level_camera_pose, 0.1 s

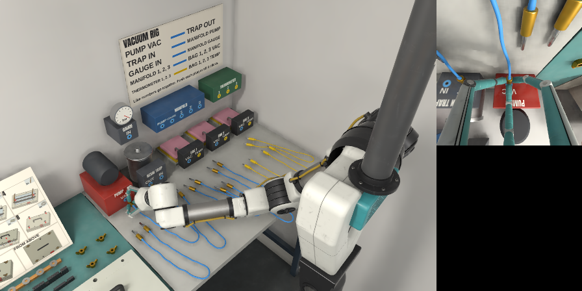R -324 1058 935, -54 68 50, -84 -37 -40, 10, tips 0 -13 199, 11 6 199, -8 3 198. Base. Camera 1101, 0 64 77, 100 0 0
R419764484446568550416463460010t500500500i500500500m500500500 B500500500

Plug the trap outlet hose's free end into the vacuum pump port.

R419765484446568550416463460000t501516494i481486491m511493496
